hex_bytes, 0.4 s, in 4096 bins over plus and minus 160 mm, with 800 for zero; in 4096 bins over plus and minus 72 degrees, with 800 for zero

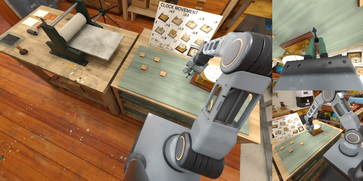R 348 619 430, -1 100 -1, -70 0 71, 12. Base. Camera 729, 0 90 44, 100 0 0

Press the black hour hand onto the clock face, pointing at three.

47C4D46BF8057FBD05FFF800800800
